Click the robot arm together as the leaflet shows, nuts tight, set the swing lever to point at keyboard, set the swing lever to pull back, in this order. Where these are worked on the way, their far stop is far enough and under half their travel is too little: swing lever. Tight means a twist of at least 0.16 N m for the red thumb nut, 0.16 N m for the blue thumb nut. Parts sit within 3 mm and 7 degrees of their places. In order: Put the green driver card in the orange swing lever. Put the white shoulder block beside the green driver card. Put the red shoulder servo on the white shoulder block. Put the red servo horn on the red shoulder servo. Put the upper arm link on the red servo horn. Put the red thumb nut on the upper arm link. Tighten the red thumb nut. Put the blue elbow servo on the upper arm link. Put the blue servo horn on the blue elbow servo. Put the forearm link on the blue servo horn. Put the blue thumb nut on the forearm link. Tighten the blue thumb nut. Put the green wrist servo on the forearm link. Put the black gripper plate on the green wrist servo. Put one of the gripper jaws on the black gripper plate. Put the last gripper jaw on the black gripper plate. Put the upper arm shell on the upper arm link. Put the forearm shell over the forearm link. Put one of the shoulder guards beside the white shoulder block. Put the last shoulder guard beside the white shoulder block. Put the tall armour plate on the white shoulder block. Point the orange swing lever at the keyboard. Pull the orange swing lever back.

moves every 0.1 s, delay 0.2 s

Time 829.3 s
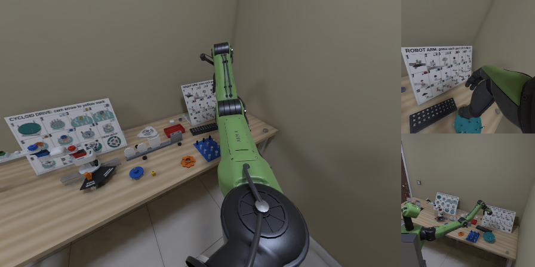C538 R523566439485599507544501590053t515512624i524581626m506581625r490540566e525557351 E445538

R500501501 B569498461
B569497460
B566497462
B561498465
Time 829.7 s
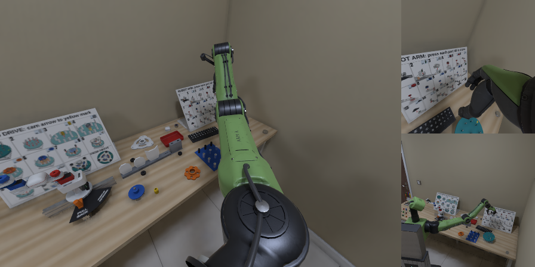C538 R523566439485599507544501590053t515512624i524581626m506581625r490540566e525557350 E445538

B553498471
B546499474
B536499479
R500499499 B524499486
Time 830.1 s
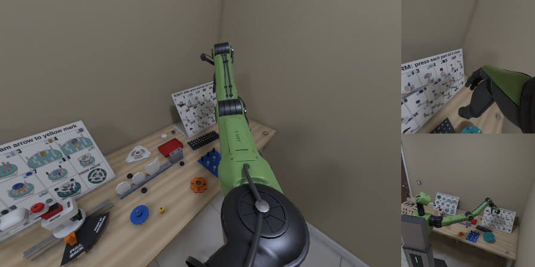C538 R523567439485599506544501590053t515512624i524581626m506581625r490540566e525557350 E445538

R500499498 B513499492
hold
hold
hold
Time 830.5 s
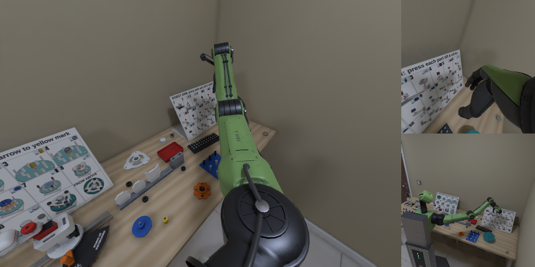C538 R523567439485599506544501590053t515512624i524581626m506581625r490540566e525557350 E445538

hold
B500500500
R500499500
R500497499
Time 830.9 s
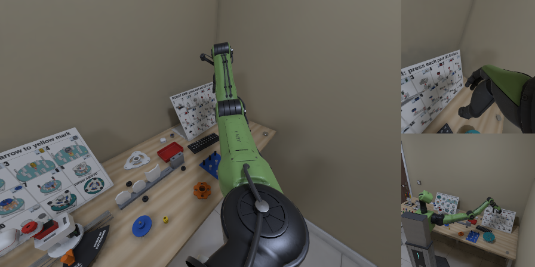C538 R523567439485599507544501590053t515512624i524581626m506581625r490540566e525557350 E445538

R500496499e500497500
hold
hold
hold
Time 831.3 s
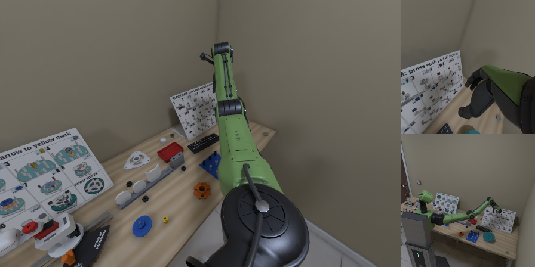C538 R523566439485599507544501590053t515512624i524581626m506581625r490540566e525557350 E445538

hold
R484503499500496496500t500503500i500498500m500498500
R466507497501491493500t500504500
R452512494502487490500t500502500m500498500
R449516491502486490500t500504500i500497500m500498500
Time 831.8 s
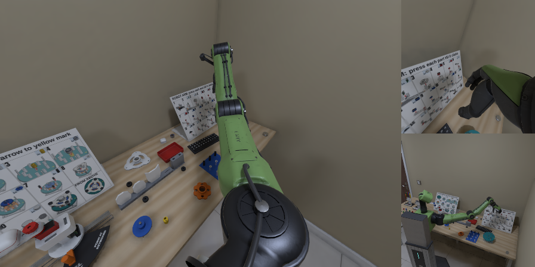C538 R518568439488599506541499591051t515514624i524580626m506580625r490540566e521560350 E445538

R450519488501485490500t499500500i500499500m500499500
R452521486501485491500t500499500
R453523484500485492500i500501500
R454525482500486492500t500499500
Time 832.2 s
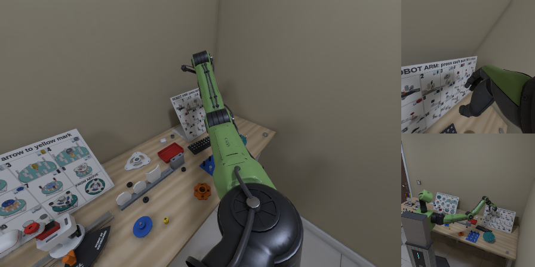C538 R499575435502600507521492597047t515516624i524577626m506578625r490540566e514571349 E445538

R456527479500486493500
R457528477499486493500
R460529475499486494500
R462529473499486494500
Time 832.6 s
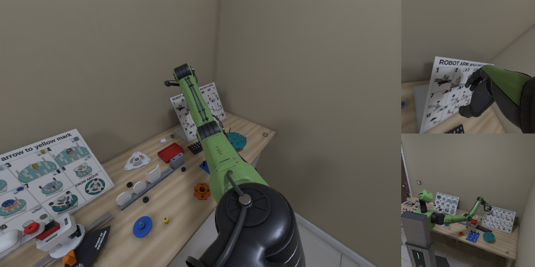C538 R481586427512599509500491600048t515515624i524578626m506578625r490540566e507582345 E445538

R464530471498486494500
R466530470498487495500
R468531468498487496500
R471531466498487496500
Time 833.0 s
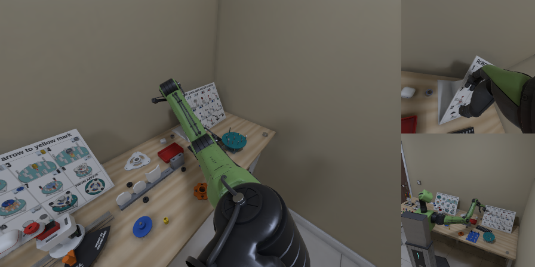C538 R466598415519598511479493598048t515515624i524578626m506578625r490540566e503594340 E445538

R473532464497487496500
R474532468497488497500
R473531489497491499500
R473529513497494501500
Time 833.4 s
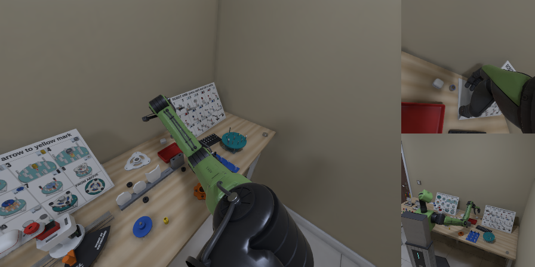C538 R454612401523597512461498592048t515515624i524578626m506578625r490540566e501605332 E445538

R475527529497497503500
R479525534498499504500
R483523532499500504500
R485523526499499504500
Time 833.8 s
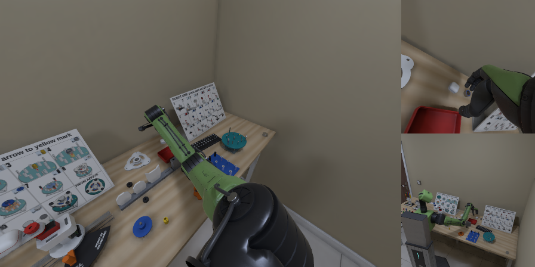C538 R444624406521597510454501589048t515515624i524578626m506578625r490540566e493601332 E445538

R489522516
R495519508500500502500
R499512503
hold
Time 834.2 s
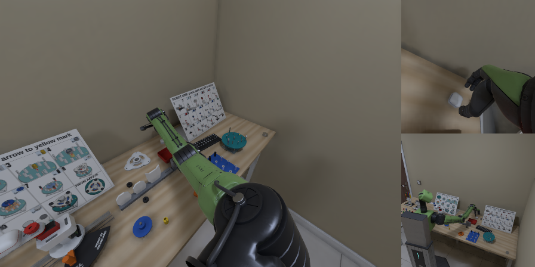C538 R439634415517598508453501588048t515515624i524578626m506578625r490540566e488595333 E445538

hold
hold
hold
hold
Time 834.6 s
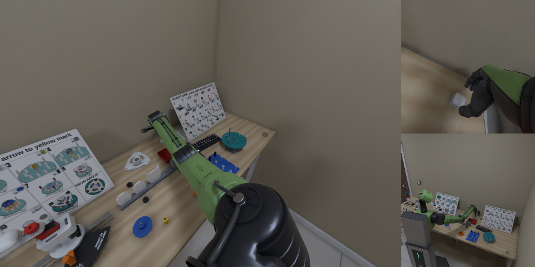C538 R438636416516598508453500589048t515515624i524578626m506578625r490540566e488596333 E445538

R500499501
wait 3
R500505498
R501510495501499500500
R501513495
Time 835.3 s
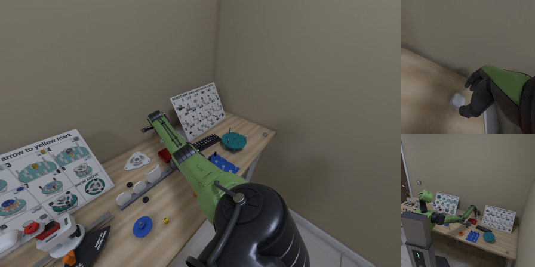C538 R438635416516598508453500589048t515515624i524578626m506578625r490540566e488596333 E445538

R501513498
R500513499
R500513499
R499508500
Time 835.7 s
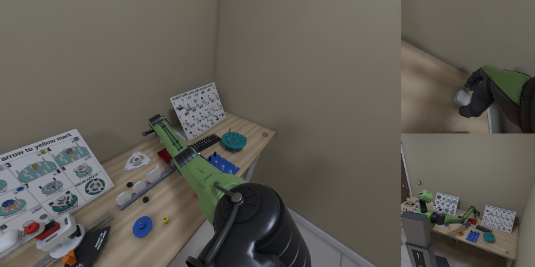C538 R439641415516598509453500588048t515515624i524578626m506578625r490540566e489599332 E445538

R500503500
Ri500501500
Rt500504500i500496500m500496500
Rt500505500i500495500m500495500
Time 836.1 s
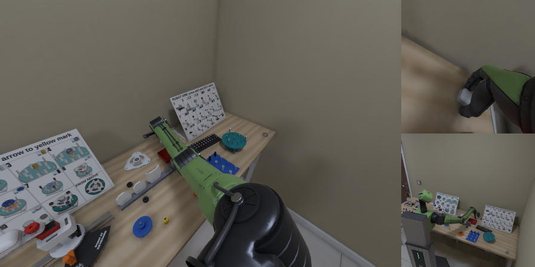C538 R439643415515598509453499588048t515515624i524578625m506578625r490540566e489599332 E445538

Rt500505500i500495500m500495500
Rt500505500i500494500m500495500
Rt500504500i500494500m500495500
Rt500504500i500494500m500495500
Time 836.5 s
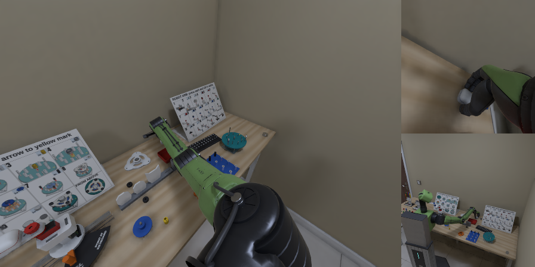C538 R439643415515598510453499588039t515520624i524575626m506573625r490540566e489599332 E445538

Rt500504500i500494500m500495500
Rt500499500i500493500m500501500
Rt500499500i500493500m500501500
Rt500504499i500497499m500498499
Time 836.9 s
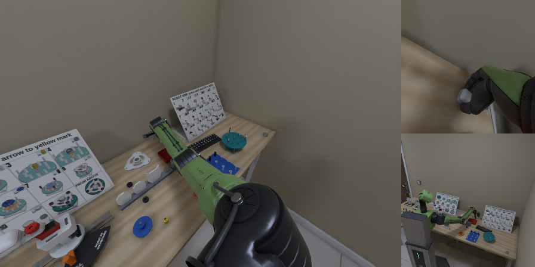C538 R439643415515598510453499588032t515522625i524570626m506569626r490540566e489599332 E445538

Rt501510499i500497499m500495499r500500499
Rt501514497i499495498m500493498r500500497
Rt501514497i499494498
Ri499493498r500500497
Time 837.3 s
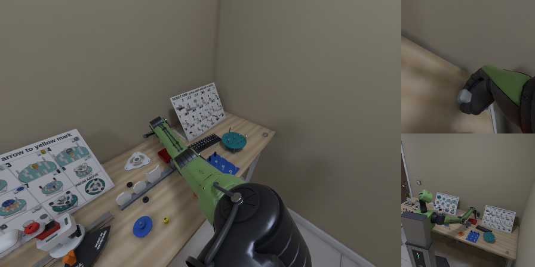C538 R439643415515598510453499588030t515523625i524568626m506568625r490540565e489599332 E445538

Rr500500497
hold
Rr500500497
R500501499
